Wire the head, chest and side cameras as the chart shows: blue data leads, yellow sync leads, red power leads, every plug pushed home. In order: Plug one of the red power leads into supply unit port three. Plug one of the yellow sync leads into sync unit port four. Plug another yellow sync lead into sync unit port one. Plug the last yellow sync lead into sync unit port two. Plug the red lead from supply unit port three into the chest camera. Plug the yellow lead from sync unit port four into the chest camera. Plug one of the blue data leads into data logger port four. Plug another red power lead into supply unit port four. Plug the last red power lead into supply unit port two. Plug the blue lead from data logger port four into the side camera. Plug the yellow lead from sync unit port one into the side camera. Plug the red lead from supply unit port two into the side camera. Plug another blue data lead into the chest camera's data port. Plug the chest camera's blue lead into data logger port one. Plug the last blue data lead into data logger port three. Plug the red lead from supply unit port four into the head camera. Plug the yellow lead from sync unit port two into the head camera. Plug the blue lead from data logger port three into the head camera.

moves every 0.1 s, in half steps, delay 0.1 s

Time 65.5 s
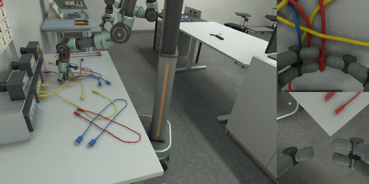C532 R444604628492600501408492538024t500479630i512520630m488520631e527564626 L390645508476596514492512401007t500512629i512488630m488488630e480565491

L503500497t500502500i500505500m500499500
Lt500498499i500502499m500503499
Lt500491494i500508495m500509495
Lt500484489i500512492m500514492
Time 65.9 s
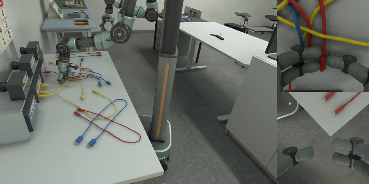C532 R444604628492600501408492538024t500479630i512520630m488520631e527564626 L390645508476596514492512401005t500512629i512491630m488489631e480565491

L501496499t500482488i500514492m500516491
L501478499i500513492
L500456500t500482487i500513492
L503430500i500514491m500517490
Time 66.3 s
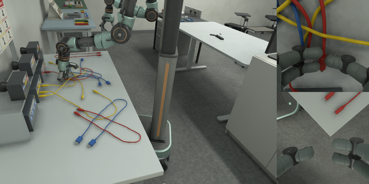C532 R444604628492600501408492538024t500479630i512520630m488520631e527564626 L390639508476596514492512401004t500511630i512492630m488489631e481565491

L506410497500496500500t500485489i500512493m500515492
L507398479499488501500t500486490i500511494m500514493
L505390456497480503500t500484489i500512493m500515492
L505394425496472501500t500482487i500513492m500517490
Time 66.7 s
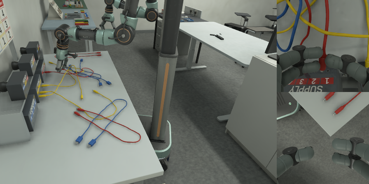C532 R444604628492600501408492538024t500479630i512520630m488520631e527564626 L391618501473596510502511401004t500512630i512492630m488489631e486566487

L502408404494464500500t500481486i500514491
L485432392494460500500
L469462399494464500500
L457486430496478499500
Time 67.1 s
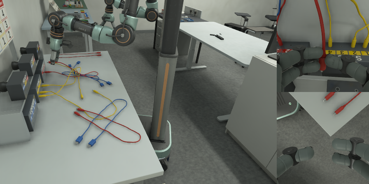C532 R444604628492600501408492538024t500479630i512520630m488520631e527564626 L388607482472596500525507404004t500511630i512492630m488489631e482562471

L457498467497492500500t500482487i500513492
L470500490499498501500t500486490i500511494m500514493
Li500510494
hold
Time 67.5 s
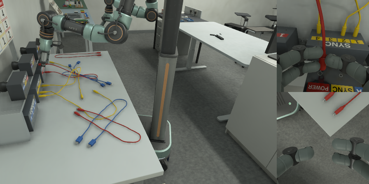C532 R444604628492600501408492538024t500479630i512520630m488520631e527564626 L381607478473596498529506405004t500512630i512492630m488489632e477561469

hold
hold
hold
L494498503
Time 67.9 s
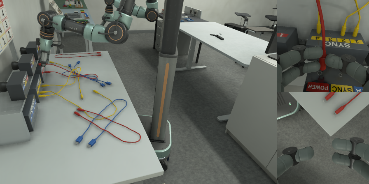C532 R444604628492600501408492538024t500479630i512520630m488520631e527564626 L382607478472596498529506405004t500512630i512492630m488489632e477561470

L490496504
L489496503
L490498498
L489496497
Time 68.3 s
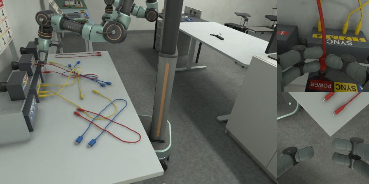C532 R444604628492600501408492538024t500479630i512520630m488520631e527564626 L379607478472596498529506405004t500512630i512492631m488489632e474560471

L484496498t500484488i500512492m500515491
L480496497t500482487i500513492m500516490
L479496495t500481485i500515490m500518489
L482496495
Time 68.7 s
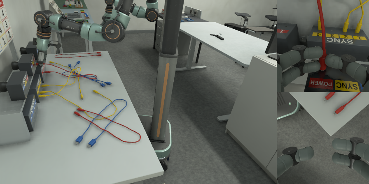C532 R445604628491600501408492538024t500479630i512520630m488520631e527564626 L378607477473596498529506405004t500512630i512492630m488489632e472560471

hold
hold
hold
L496496499t500482486i500513491m500516490
L501496501t500491493i500504495m500507494
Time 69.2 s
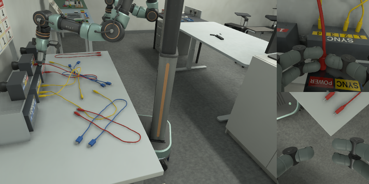C532 R445604628491600501408492538024t500479630i512520630m488520631e527564626 L378606477473596498529506405004t500512630i512492630m488489632e472560471

L503498503t500504498i500493499m500496498
Lt500509499i500488500m500491499
L503496503t500511501i500487502m500490500
Lt500508501i500492502
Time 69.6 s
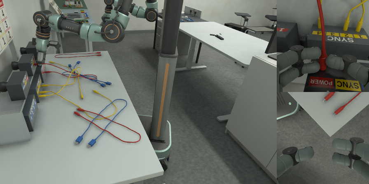C532 R444604628492600501408492538024t500479630i512520630m488520631e527564626 L377607478472596498529506405015t500517629i512485630m488485630e473560471

Lt500503500m500497500
hold
L504498499t500499500i500501500
hold
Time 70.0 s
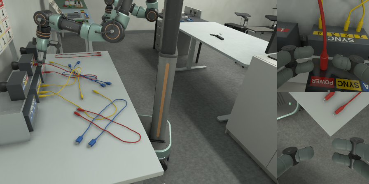C532 R444604628492600501408492538024t500479630i512520630m488520631e527564626 L378606478472596498529506404025t500522629i512480631m488480630e473560471

hold
hold
L518484505
L537468509
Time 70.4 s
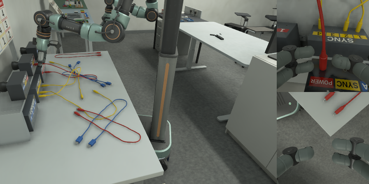C532 R444604628492600501408492538024t500479630i512520630m488520631e527564626 L380604478472596498529506405024t500521630i512480631m488480630e474560470

L561466508500494500500
L581478503500484500500
L592510489503466500500
L594540476506450500500
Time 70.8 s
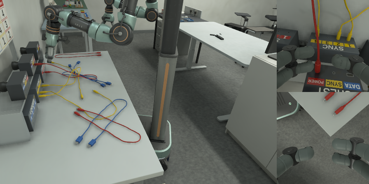C532 R444604628492600501408492538024t500479630i512520630m488520631e527564626 L396603477473596494545507411024t500521630i512480631m488480630e487561465

L584554472504440501500
L572552477503434500500
L560548481503430500500
L554548481501428501500
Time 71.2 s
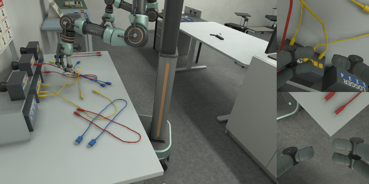C532 R444604628492600501408492538024t500479630i512520630m488520631e527564626 L411614472477596484581510442024t500521630i512480631m488480630e501562464

L548546481501428501500
L547544482501426501500
L541544482501428501500
L538546485501428501500
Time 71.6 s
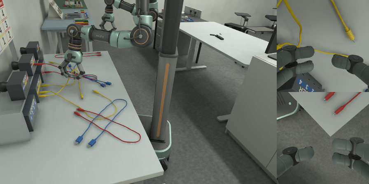C532 R444604628492600501408492538024t500479630i512520630m488520631e527564626 L419623468486596476598511484024t500521630i512480631m488480630e506563468

L537542486499432501500
L537538489499438501500
L531530492500448503500
L524520493501462501500
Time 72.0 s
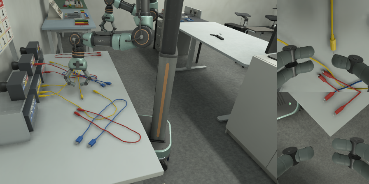C532 R444604628492600501408492538024t500479630i512520630m488520631e527564626 L426631466496596472595512529024t500521630i512480631m488480630e506564471

L513510496500480500500
hold
hold
hold
hold
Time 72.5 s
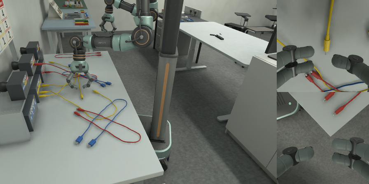C532 R444604628492600501408492538024t500479630i512520630m488520631e527564626 L428633465499596472592512537024t500521630i512480631m488480630e506564471

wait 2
L500498500
hold
L501498501
hold
L503502500t500497500i500503500m500504500
L506528497t500497498i500503498m500503499
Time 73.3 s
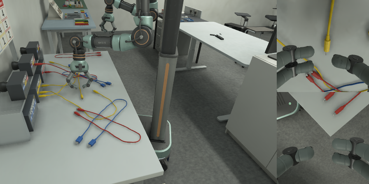C532 R444604628492600501408492538024t500479630i512520630m488520631e527564626 L427633465499596472592512537023t500521630i512481631m488480630e506564471

L510554493t500497500i500503500m500503500
L509558492501498501500t500497498i500504498m500503499
L506546494t500492496i500507497m500506497
L503526497t500499500i500501500m500501500
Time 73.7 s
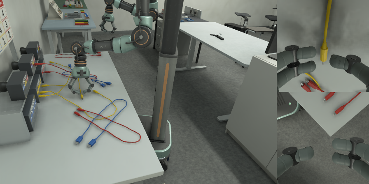C532 R444604628492600501408492538024t500479630i512520630m488520631e527564626 L429643464499596472592512538016t500517628i512485630m488484630e505564473

Lt500497499i500503499m500503499
Lt500504503i500496502m500497502
hold
hold
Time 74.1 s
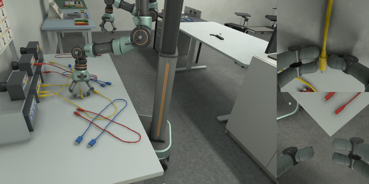C532 R444604628492600501408492538024t500479630i512520630m488520631e527564626 L429645464499596473592512538012t500515628i512486629m488486629e505564473

Lm500499501
hold
Lt500501501
L504500499
Lt500501501
Lt500502501
L501500499
L500500500t500496501i500504501m500505500
L500500503
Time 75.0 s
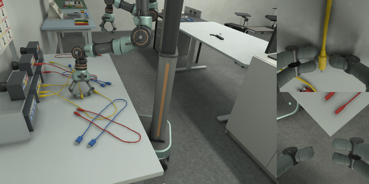C532 R444604628492600501408492538024t500479630i512520630m488520631e527564626 L429645464499596473592512538015t500517629i512484630m488484631e505564473

L501500504i500505500m500505500
Lt500496500i500505500m500505500
L501500501t500497500i500505500m500505500
Lt500501500i500505500m500500499
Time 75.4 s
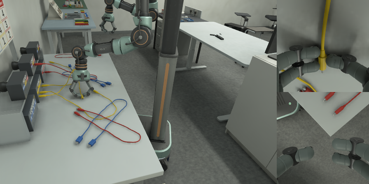C532 R444604628492600501408492538024t500479630i512520630m488520631e527564626 L429645464499596472592512538006t500512630i512489631m488489632e505564473

Lt500498498i500502499m500503498
Lt500490493i500508495m500510494
Lt500483488i500513492m500515492
Lt500482487i500514491m500516490
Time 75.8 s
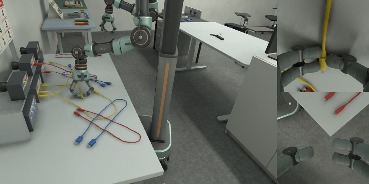C532 R444604628492600501408492538024t500479630i512520630m488520631e527564626 L429645464499596473592512538005t500512629i512492630m488489631e505564473

L501496501t500483488i500512493m500515491
L501486501t500485490i500511494m500514492
L501472501t500487491i500509495m500513493
L503460500
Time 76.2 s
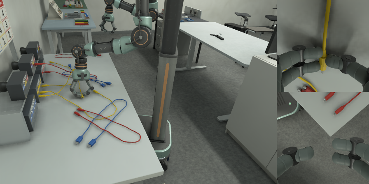C532 R444604628492600501408492538024t500479630i512520630m488520631e527564626 L429642465499596473592512538004t500512630i512492630m488489631e506564473

L501450499
L501458499
L500478500
hold
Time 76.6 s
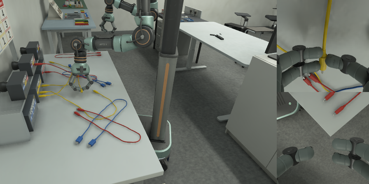C532 R444604628492600501408492538024t500479630i512520630m488520631e527564626 L429635464499596473592512538004t500512630i512492630m488490631e507563470

hold
hold
L500472500500502500500
L496444501500508500500
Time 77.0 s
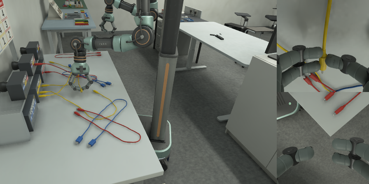C532 R444604628492600501408492538024t500479630i512520630m488520631e527564626 L428633465499596473592512537004t500512630i512492630m488490631e507563470

L482428507500532503500
L466424514500556503500
L453424515501572504500t500486491
L449434513501576504500t500485490i500511494m500514492
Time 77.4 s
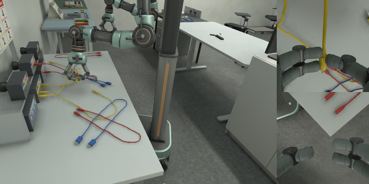C532 R444604628492600501408492538024t500479630i512520630m488520631e527564626 L421618467487596475599514503004t500512630i512492630m488489631e507562465

L447446512503580506500t500483488i500512493m500516491
L446454513504582507500t500481486i500514491m500517489
L450464512504578504500
L453470509504578504500t500482487i500513492m500517490
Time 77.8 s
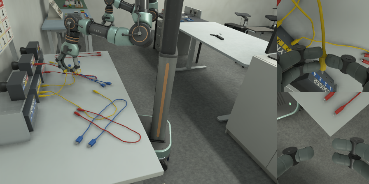C532 R444604628492600501408492538024t500479630i512520630m488520631e527564626 L410608470473596489584518449004t500512630i512492630m488489631e502558455

L456480506504570504500
L459486506506566503500t500484488i500512492m500516491
L460492505504562501500t500486491i500510494m500514493
L460496505504556501500t500485490i500511494m500515492
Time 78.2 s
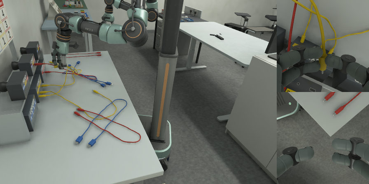C532 R444604628492600501408492538024t500479630i512520630m488520631e527564626 L399606472471595508546521414004t500512630i512492630m488490632e495553448

L453498501504546501500t500486491i500510494m500514493
L448500495504536501500t500486490m500514492
L446504491501522501500
L452504491
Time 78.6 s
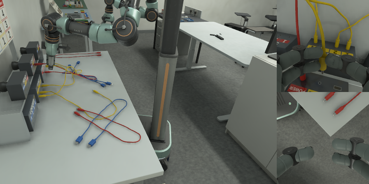C532 R444604628492600501408492538024t500479630i512520630m488520631e527564626 L388606471473595517526524406004t500512630i512492631m488490632e485554450

L473500495
L493498498
hold
hold
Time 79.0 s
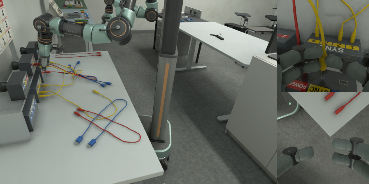C532 R444604628492600501408492538024t500479630i512520630m488520631e527564626 L386607471473595516526524406004t500512630i512492631m488490632e481554452

L503498500500500500500
hold
L500498500
L499496499501500499500
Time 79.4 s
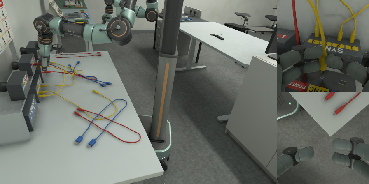C532 R444604628492600501408492538024t500479630i512520630m488520631e527564626 L386607471473595517526524406004t500512630i512492631m488490632e481554452

L494494497501500496500
L492496497
L489498497500502497500
L487498496
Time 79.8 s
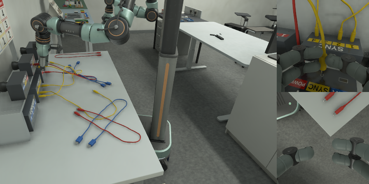C532 R444604628492600501408492538024t500479630i512520630m488520631e527564626 L384606470475595517526524406004t500512630i512492631m488490632e478554453

L487496496
L490496496
L490496496t500484489i500512493m500515491
L486496494t500482487i500513491m500517490
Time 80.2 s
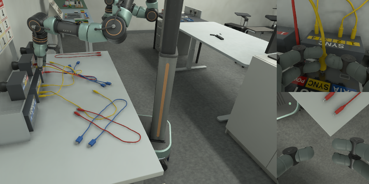C532 R444604628492600501408492538024t500479630i512520630m488520631e527564626 L382606469476595517526524406004t500512630i512492631m488490632e476553454

L483496494t500481485i500515490m500518488
L480494494
L476492493
hold
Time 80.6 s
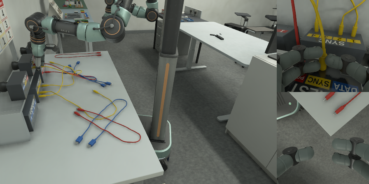C532 R445604628491600501408492538024t500479630i512520630m488520631e527564626 L380606469477596518526524406004t500512630i512492631m488490632e473553455

L483492494
hold
hold
L490492496t500482486i500514491m500517489
L496492499t500490493i500506495m500509494
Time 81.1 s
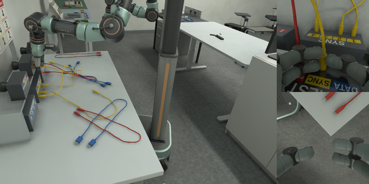C532 R445604628491600501408492538024t500479630i512520630m488520631e527564626 L380606469477596518526524406004t500512630i512492631m488490632e473553455

Lt500503499i500494499m500497498
L496492499t500509500i500489500m500491499
Lt500510500i500488501m500489499
Lt500508500i500488501m500491500
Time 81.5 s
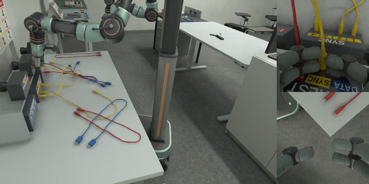C532 R444604628492600501408492538024t500479630i512520630m488520631e526564626 L379606468476595517526524406013t500516630i512486630m488485630e473553455

Li500495500m500496500
Lt500501500i500499500
L504496501m500501500
L506496503t500499500
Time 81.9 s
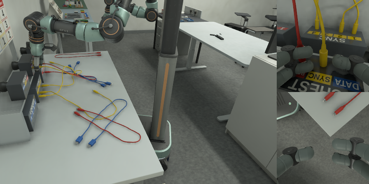C532 R444604628492600501408492538024t500479630i512520630m488520631e527564626 L379606468476595517526524406025t500522630i512479630m488479630e473553455

L504498501i500501500
hold
hold
hold
L517484506
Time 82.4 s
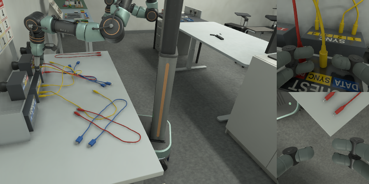C532 R444604628492600501408492538024t500479630i512520630m488520631e527564626 L379606469476595517526524406024t500521630i512480631m488480630e474553455

L532472510
L549462516499504499500
L562460524496514499500
L569474534490536498500
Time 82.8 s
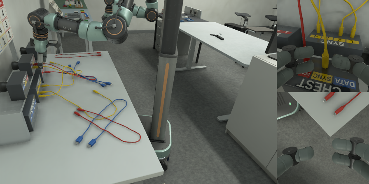C532 R444604628492600501408492538024t500479630i512520630m488520631e527564626 L386600471476596517524523405024t500521630i512480631m488480630e481552449

L566498539486554497500
L560514542482564498500
L556522540480566500500
L549522536483560503500
